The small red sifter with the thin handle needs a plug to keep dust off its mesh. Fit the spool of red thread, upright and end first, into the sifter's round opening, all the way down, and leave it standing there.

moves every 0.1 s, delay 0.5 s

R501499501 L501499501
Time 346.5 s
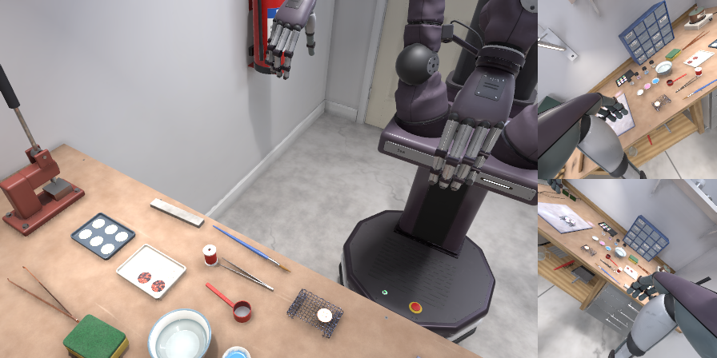C542 R515604472500600500446501416114t515476637i521609641m504609641r487610636l472611618e603543545 L574604381500600500554500584114t515524637i521391641m504391641r487390636l472389618e682546423

hold
Ri501500500r500488501l500497502
Ri502500500m501500500r501451491l498472508
Ri502500500m502500500r502429464l501433494
Ri502500500m502500500r504440438l505424460
Rr503471451l507454439
Rr502494476l504488453
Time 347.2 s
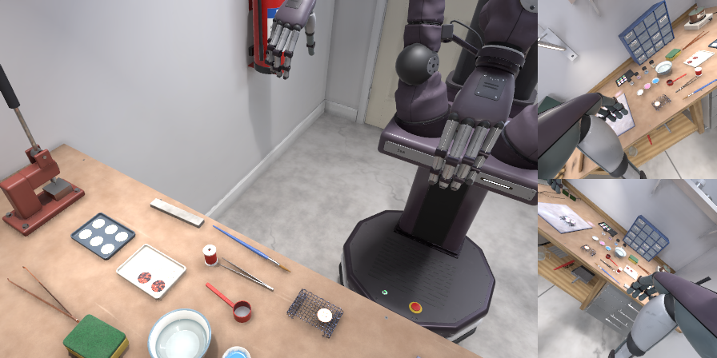C542 R515604472501600500446501416114t515476637i521609641m504609641r487610636l472611618e603543545 L574604381500600500554500584114t515524637i521391641m504391641r487390636l472389618e681546423

Rr500499492l502501483
Rt500501500i500499500m500499500r500501493l501501495
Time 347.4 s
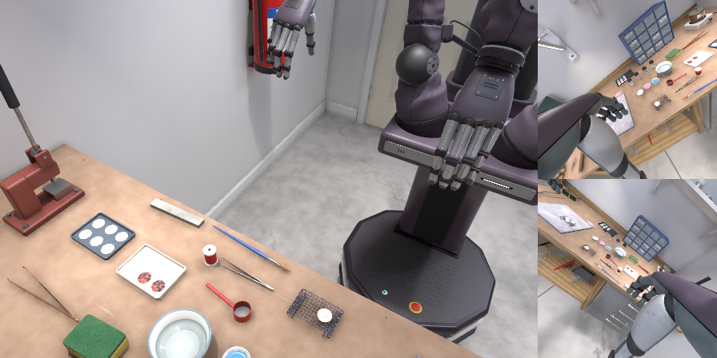C542 R515604472501600500446501416114t515476637i522609641m504609641r488576633l471593625e603543545 L574604381500600500554500584114t515524637i521391641m504391641r487390636l472389618e681546423

R501500499t500511502i500488500m500488500r500501495
R500500497t500513502
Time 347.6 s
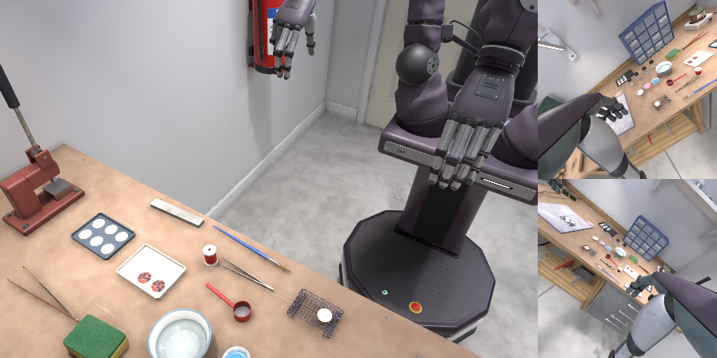C542 R515604472501600500446501416114t515475637i524609641m506609641r490533587l475532597e603543545 L574604381500600500554500584114t515524637i521391641m504391641r487390636l472389618e681546423

R498501493t500515502i500489500m500488500
R496501490500501500500i500489500m500488500
